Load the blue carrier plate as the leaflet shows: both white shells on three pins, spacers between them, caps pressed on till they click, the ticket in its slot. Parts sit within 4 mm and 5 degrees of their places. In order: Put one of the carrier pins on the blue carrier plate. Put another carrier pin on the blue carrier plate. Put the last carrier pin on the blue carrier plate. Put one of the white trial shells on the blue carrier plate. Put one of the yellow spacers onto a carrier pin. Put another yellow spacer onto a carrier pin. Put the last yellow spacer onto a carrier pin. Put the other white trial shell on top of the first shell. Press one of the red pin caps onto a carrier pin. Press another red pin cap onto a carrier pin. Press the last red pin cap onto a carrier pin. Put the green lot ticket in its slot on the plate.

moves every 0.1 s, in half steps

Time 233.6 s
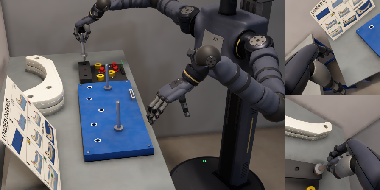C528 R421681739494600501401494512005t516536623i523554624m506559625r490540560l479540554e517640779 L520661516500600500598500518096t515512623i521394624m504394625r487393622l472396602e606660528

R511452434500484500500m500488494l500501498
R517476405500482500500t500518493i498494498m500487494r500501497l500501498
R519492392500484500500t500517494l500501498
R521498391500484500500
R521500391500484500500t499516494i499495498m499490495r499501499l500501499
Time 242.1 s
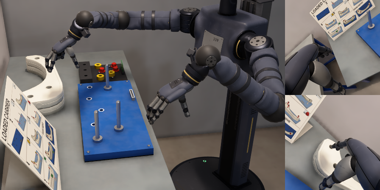C528 R414674637499600499406498467096t515488623i524604625m506606625r490540566l478539559e473648714 L520661516500600500598500518096t515512623i521394624m504394625r487393622l472396602e606660528

R442502593502514499500
R444500592502514499500
R445500593502514499500
R446500595500514500500
R449516589500514500500
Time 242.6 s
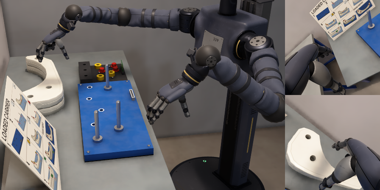C528 R399675662500600500402500480096t515488623i524604625m506606625r490540566l478539559e474647725 L520661516500600500598500518096t515512623i521394624m504394625r487393622l472396602e606660528

R456536576502514499500
R469560550
R484576525
R496582509
R502578503
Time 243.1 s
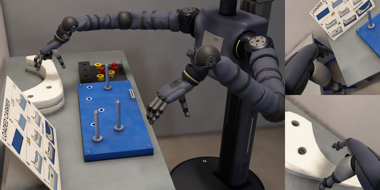C528 R393693672500600501401501484096t515488623i524604625m506606625r490540566l478539559e476653729 L520661516500600500598500518096t515512623i521394624m504394625r487393622l472396602e606660528

R501558502
R500536500
R500518500
hold
hold
hold
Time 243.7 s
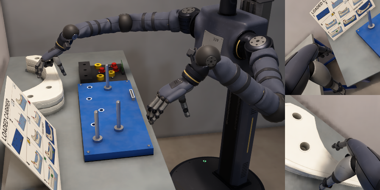C528 R393700672500600500401500484096t515488623i524604625m506606625r490540566l478539559e477656730 L520661516500600500598500518096t515512623i521394624m504394625r487393622l472396602e606660528

R499510498
R501524497
R502536499
R502538499
R502534499
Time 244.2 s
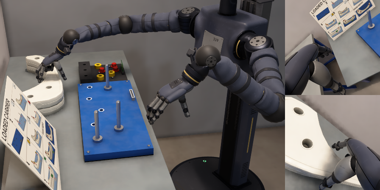C528 R393707671500600501401500484096t515488623i524604625m506606625r490540566l478539559e477659730 L520661516500600500598500518096t515512623i521394624m504394625r487393622l472396602e606660528

R500528500
R500514500
Ri500502499
Ri500502499
Ri500503499
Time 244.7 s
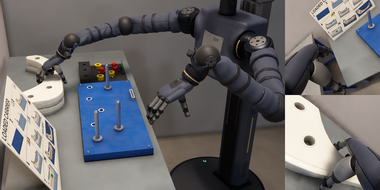C528 R393710671500600500401500484096t515488623i523603625m506606625r490540566l478539559e477660730 L520661516500600500598500518096t515512623i521394624m504394625r487393622l472396602e606660528

R500502500
Rt500504501i500501500m500496500
Rt500512501m500488500
R500500500498502501500t500511501i500499500
Rt500513500m500488500
